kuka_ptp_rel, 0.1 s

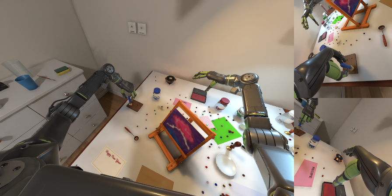R joints 54 28 -13 51 88 -73 -67, 659 -249 168, 28 41 -87, 48 73 50, 96, tips 15 -12 123, 21 106 124, 4 106 125, -13 107 122, -28 104 102. L joints 54 36 -42 72 88 -88 -67, 527 216 88, 0 2 -100, -1 100 2, 27, tips 15 -26 124, 24 -68 125, 6 -68 125, -10 -40 66, -22 -39 59. Torso joints 387. Base. Head 10 48. Camera 102 14 592, 66 12 -74, 17 -98 0

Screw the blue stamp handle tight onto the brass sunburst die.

R: PTP_REL {A1 0.04, A2 -0.03, A3 -0.02, A4 -0.07, A5 -0.02, A6 0.01, A7 -0.02}
L: PTP_REL {A1 -2.99, A2 2.34, A3 0.81, A4 6.16, A5 -5.31, A6 5.41, A7 13.92}
L: GRIP(26.7)
